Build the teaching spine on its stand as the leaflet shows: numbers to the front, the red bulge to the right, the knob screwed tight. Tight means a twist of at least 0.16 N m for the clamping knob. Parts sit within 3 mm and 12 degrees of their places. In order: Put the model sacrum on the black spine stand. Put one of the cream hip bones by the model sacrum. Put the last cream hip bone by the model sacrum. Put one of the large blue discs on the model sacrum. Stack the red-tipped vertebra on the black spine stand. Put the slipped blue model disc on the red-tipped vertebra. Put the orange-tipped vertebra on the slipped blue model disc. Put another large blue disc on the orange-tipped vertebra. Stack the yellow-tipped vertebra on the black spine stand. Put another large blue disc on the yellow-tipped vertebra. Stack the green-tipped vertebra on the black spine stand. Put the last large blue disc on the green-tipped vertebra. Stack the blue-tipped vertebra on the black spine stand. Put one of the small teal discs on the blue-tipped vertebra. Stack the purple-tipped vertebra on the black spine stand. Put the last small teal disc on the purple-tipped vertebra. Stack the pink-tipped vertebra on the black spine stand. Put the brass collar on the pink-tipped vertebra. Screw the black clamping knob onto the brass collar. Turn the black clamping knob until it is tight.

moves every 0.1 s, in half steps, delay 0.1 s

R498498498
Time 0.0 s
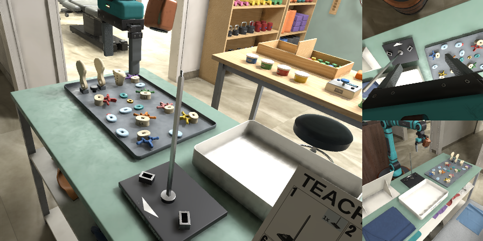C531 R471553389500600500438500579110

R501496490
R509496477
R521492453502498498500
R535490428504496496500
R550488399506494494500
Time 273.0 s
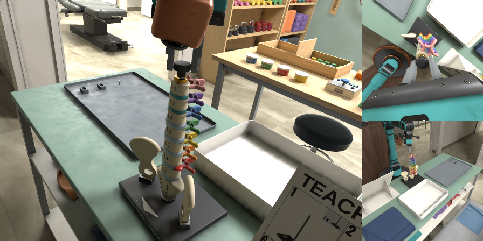C531 R504542361500600499599500490030

R496496504502614500500
R496496502502570500500
R494496500
hold
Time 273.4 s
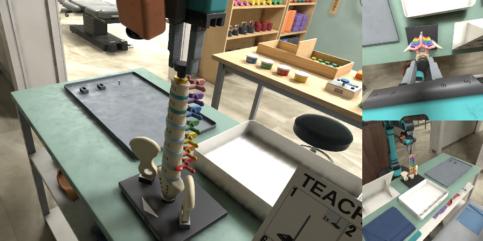C531 R504542362500600500571500430031

R494496500500504502500
hold
hold
hold
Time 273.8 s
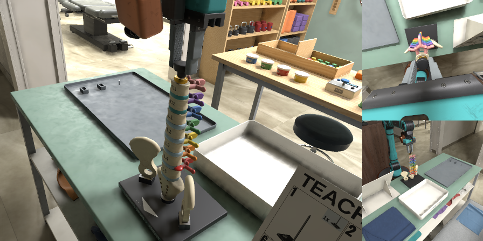C531 R504542362500600500569500427030

R494496500500500500525
hold
hold
hold
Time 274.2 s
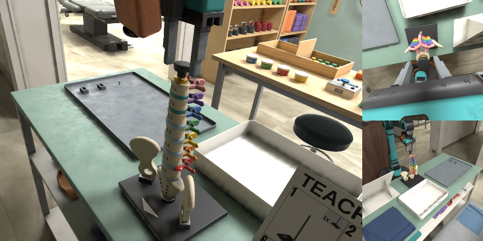C531 R503542362500600500569500427055

R498494500
R498488500502502500500
R496476498504500498500
R496464498506500496500
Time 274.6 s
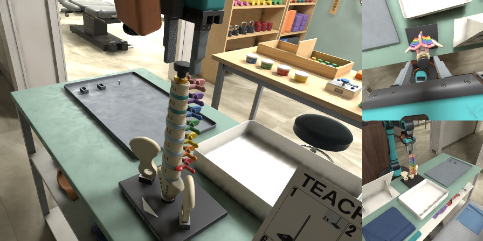C531 R503541362500600500568500427055

R488450493508500493503
R473442488507500491500
R452442475507500490507
R429446463507500491500
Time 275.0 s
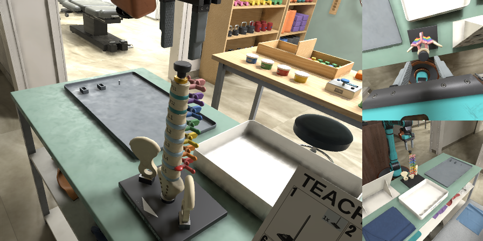C531 R501533361504600504568501427066

R413450454507500491507
R402452448507500491500
R403456450508500493506
R409462452506500494500
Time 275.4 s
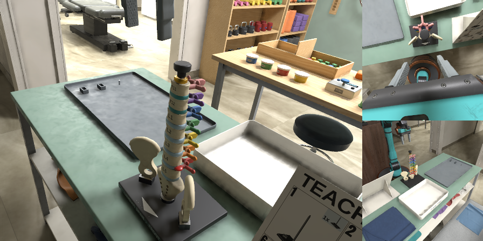C531 R487525353509599509568500427079

R425470461504500496500
R446478471504500496500
R467484482
hold
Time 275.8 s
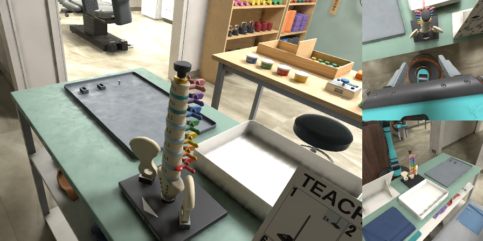C531 R475520347512599512568500427078

hold
hold
hold
hold
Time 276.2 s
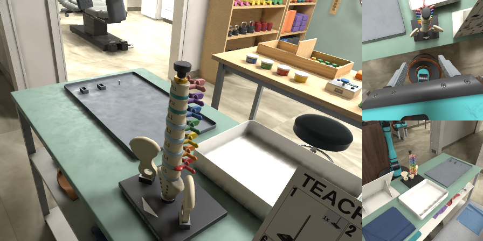C531 R474519346512598512568500427078

hold
hold
hold
hold
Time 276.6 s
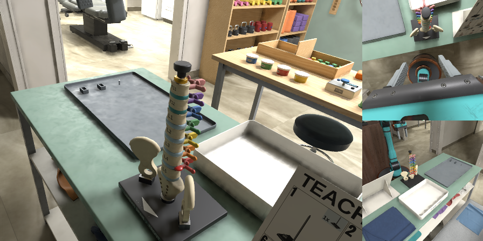C531 R474519346512598512568500427078

done
